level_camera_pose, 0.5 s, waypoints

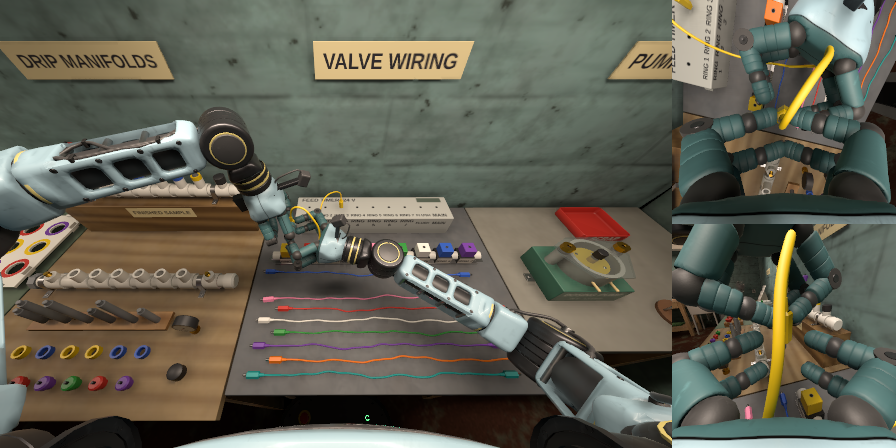R -108 388 315, -96 -8 27, 27 4 96, 35, tips 19 -26 110, 19 26 110, -19 25 110, -19 -25 110. L -107 372 309, 21 98 6, 25 0 -97, 6, tips 19 11 107, 19 -11 108, -19 -4 106, -19 5 106. Base. Head 0 49. Camera 592, 0 75 66, 100 0 0
R473597329404492527527504596035t500500500i500500500m500500500r500500500 L473593327521598506525500403006t500500500i500500500m500500500r500500500 B500500500 E500500

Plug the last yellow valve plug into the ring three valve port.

R493589329404497527527504596035m500501500r500499500 L473592330521598507530500405000t500484485i500523475m500520478r500480478
